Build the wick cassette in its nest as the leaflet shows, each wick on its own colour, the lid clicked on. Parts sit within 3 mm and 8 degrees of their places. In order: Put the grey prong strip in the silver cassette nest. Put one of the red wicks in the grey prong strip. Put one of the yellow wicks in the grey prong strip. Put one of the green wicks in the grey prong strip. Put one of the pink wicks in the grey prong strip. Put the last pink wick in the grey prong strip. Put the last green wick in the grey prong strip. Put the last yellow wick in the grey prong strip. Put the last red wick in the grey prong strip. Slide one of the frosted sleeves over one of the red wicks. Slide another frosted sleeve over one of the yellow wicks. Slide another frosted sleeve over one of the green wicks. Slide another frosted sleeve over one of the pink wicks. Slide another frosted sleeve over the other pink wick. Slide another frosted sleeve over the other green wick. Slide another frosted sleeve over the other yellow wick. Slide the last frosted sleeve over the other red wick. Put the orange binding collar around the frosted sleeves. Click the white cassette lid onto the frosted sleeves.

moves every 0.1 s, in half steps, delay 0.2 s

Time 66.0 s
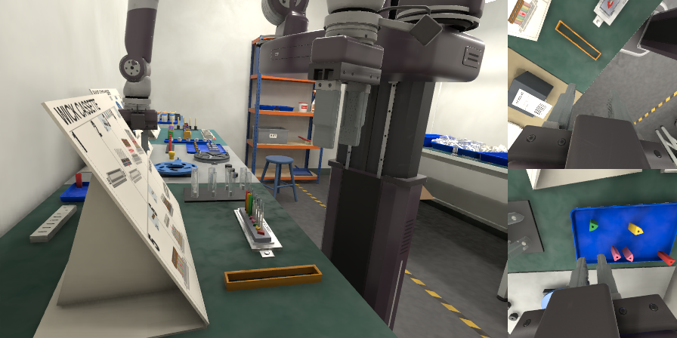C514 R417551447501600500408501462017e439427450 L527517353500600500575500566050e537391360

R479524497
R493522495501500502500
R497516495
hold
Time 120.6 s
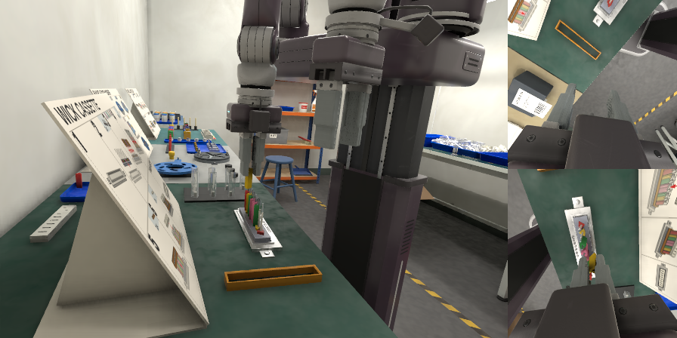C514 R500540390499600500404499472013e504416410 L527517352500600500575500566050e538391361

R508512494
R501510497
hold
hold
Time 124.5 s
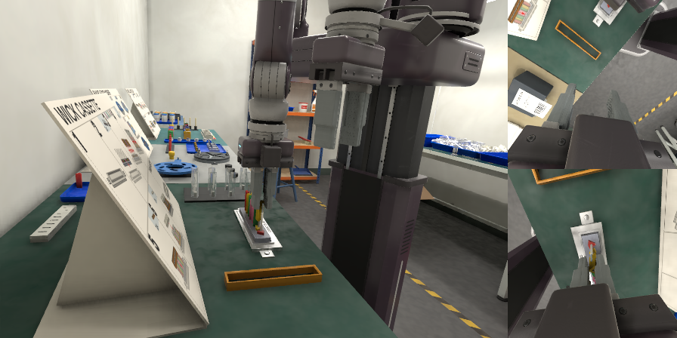C514 R504556387500600500403500475013e505431404 L527517352500600500575500566050e538391361

R501510502
hold
R501500502
hold
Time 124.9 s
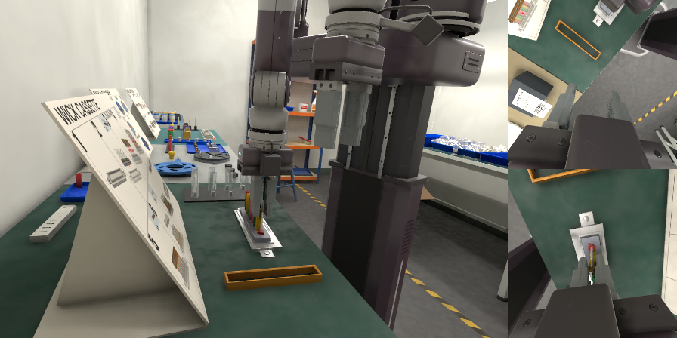C514 R504558387500600500403500475013e505433403 L527517352500600500575500566050e538391361

hold
hold
R501500502500500500514
R501500502500500500509
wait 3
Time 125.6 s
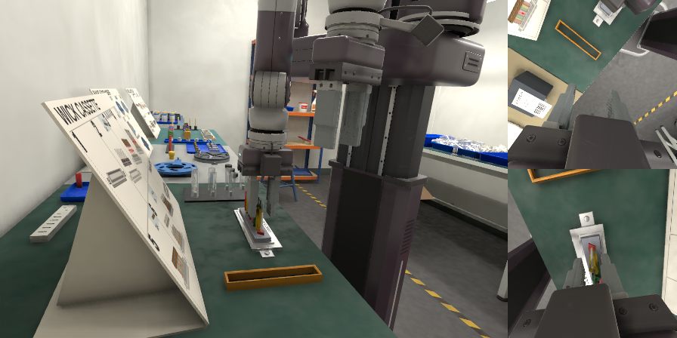C514 R504558387500600500403500475022e506433403 L527517352500600500575500566050e538391361

hold
R501488502
R501474502
R501460502
R494450505500498500505
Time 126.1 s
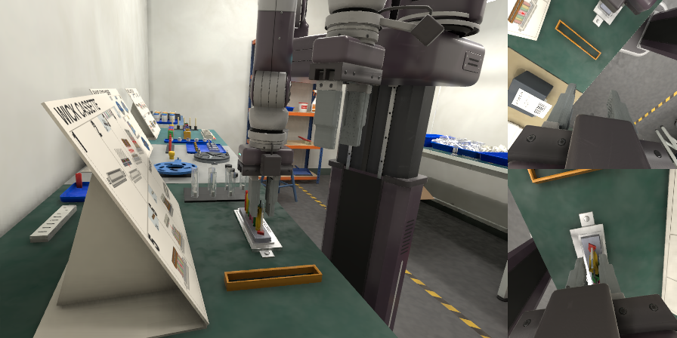C514 R504558387500600500403500475022e506432403 L527517352500600500575500566050e538391361

R469450519500496500500
R443456539502494499496
R430474558502492499500e446472540
R428490573500492500500e446486544
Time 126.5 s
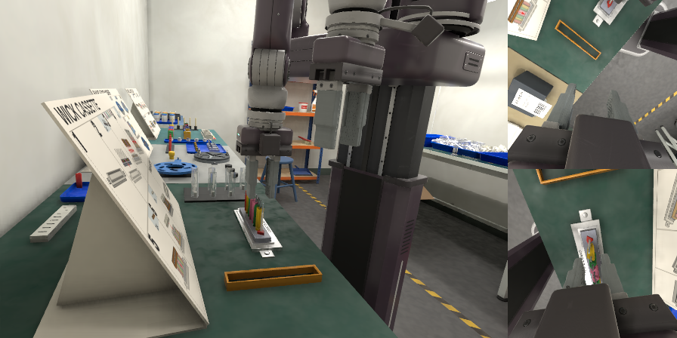C514 R501548388500600499404499473027e504423406 L527517352500600500575500566050e538391361

R433496582501492502500
R437496582501492502500
R438496579501492502500e446494549
R435496576500492500500e439496549
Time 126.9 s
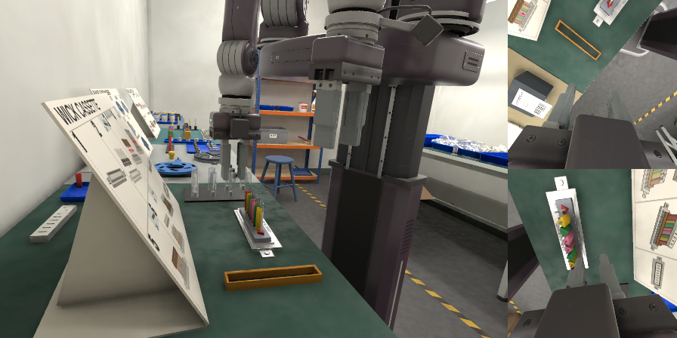C514 R485544404500600499406500467024e489418417 L527517353500600500575500566050e538391361

R436498578502492499500e433496550 Le497498499
R434498579502492499500
R433496577500492500500
R432490575501492502500
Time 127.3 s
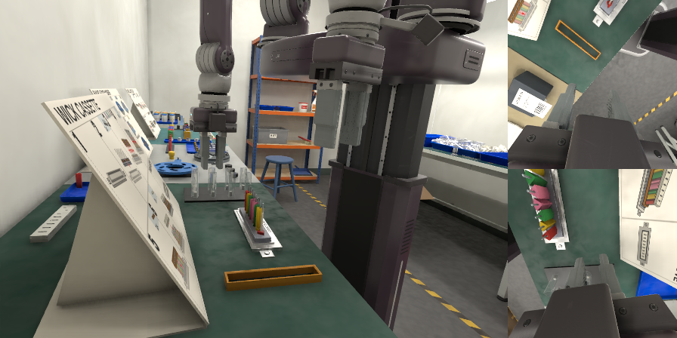C514 R473544418500600500407500462024e477417423 L527517353500600500575500566050e537391361

R433490577501492502500
R431494573501492502500
R424500559503492501500
R416502543504492503500
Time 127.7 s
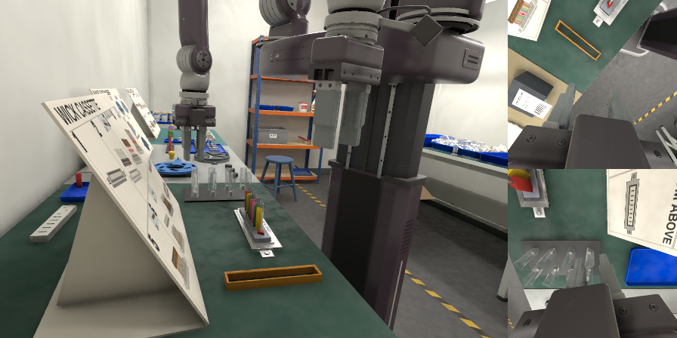C514 R458543436501600498410500456024e461416441 L527517353500600500575500566050e538391361

R413502527504492503500
R413502513501492502500
R426502507501494502500
R444502505
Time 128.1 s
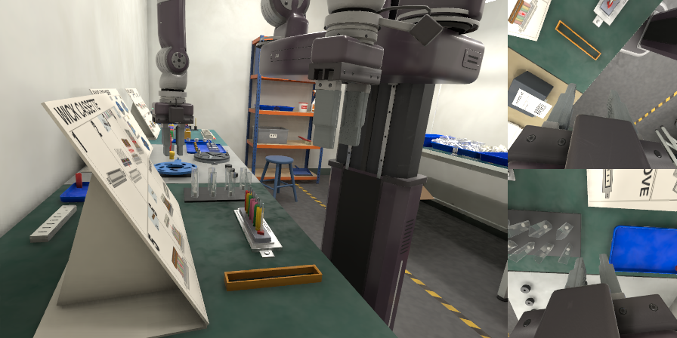C514 R441544444501600499413500451024e446417446 L527517353500600500575500566050e538391361

R457500503501498502500
R462500505501498502500
R464500504500496500500
R462498503
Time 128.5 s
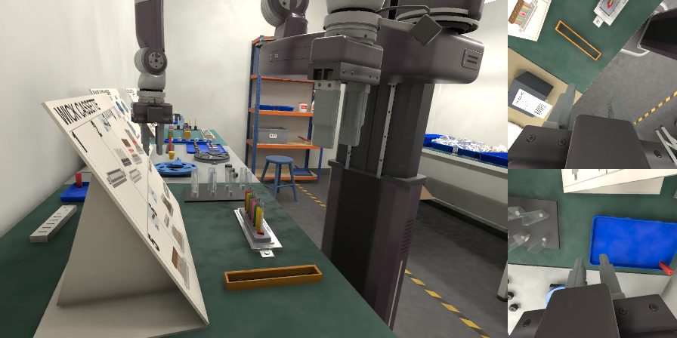C514 R431545445500600500414500449024e439418446 L526517353500600500575500566050e538391361

R442500504497496499500
R417502507497494499500
R406502508498492501500
R403502511501492502500
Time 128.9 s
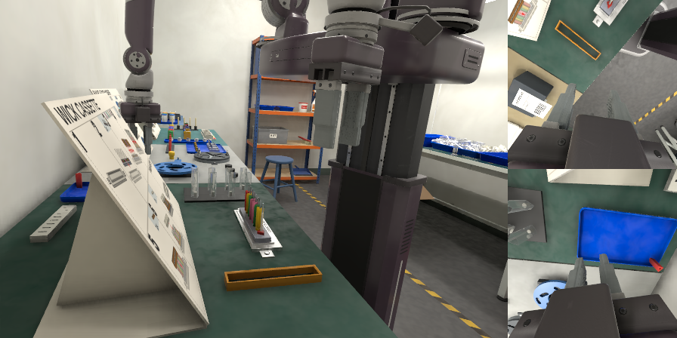C514 R419545446501600500415500447024e436421449 L527517353500600500575500566050e538391361

R403508507501492502500
R404516500501492502500
R411522494499494503500
R419524493499494503500
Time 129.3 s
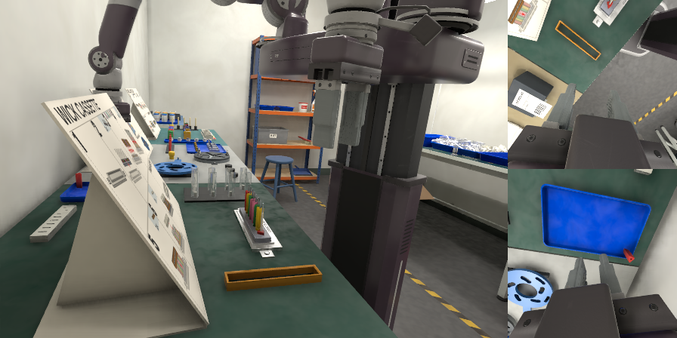C514 R398547447501600500419501441024e433432451 L527517353500600500575500566050e538391361

R445528491
R473528491
R492524493
R497518495
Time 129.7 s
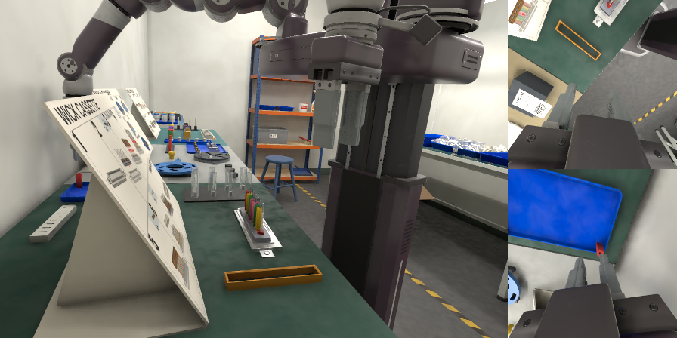C514 R383553445501600499421500439024e432448451 L526517353500600500575500566050e538391361

R501510497
R502502499
hold
hold
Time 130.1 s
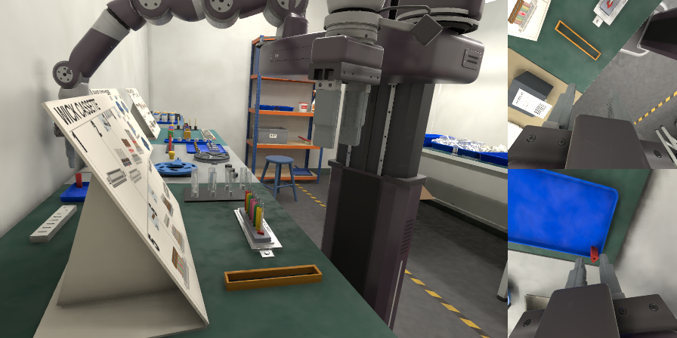C514 R382556444500600500421500439024e433451451 L527517353500600500575500566050e538391361

hold
hold
R504498498
hold
R504496498
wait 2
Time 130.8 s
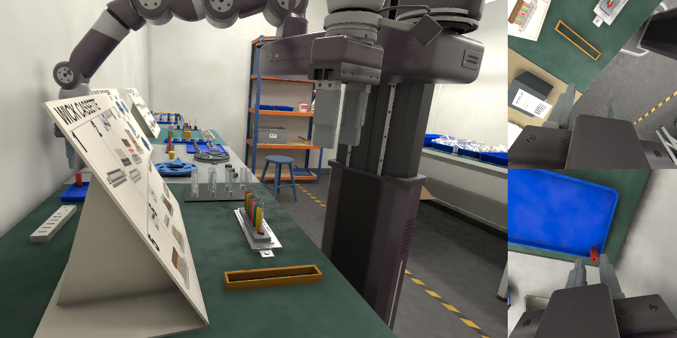C514 R382556444500600500421500439024e433451450 L527517353500600500575500566050e538391361

R500504500
R499510498500500500503
R499516498
R499518498500500500495
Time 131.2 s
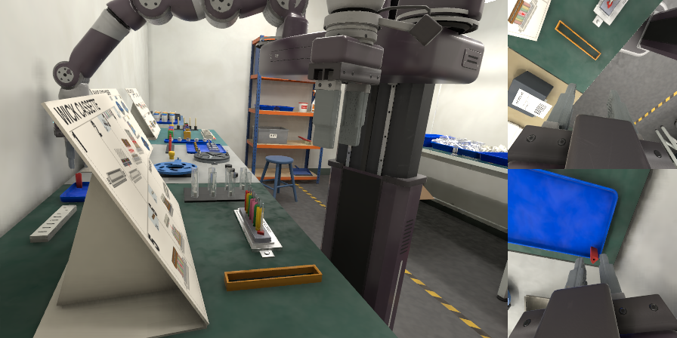C514 R382557444500600500421500439024e433453450 L527517353500600500575500566050e538391361

R500520500
R502518499
R504514500
R503510501
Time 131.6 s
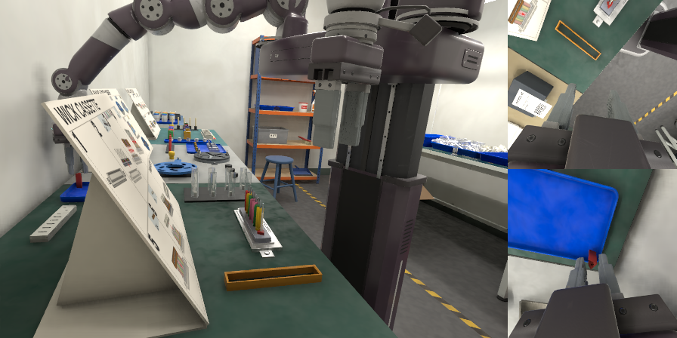C514 R381561444501600500421500439022e433458450 L527517353500600500575500566050e538391361

R500504500501500502500
hold
hold
hold
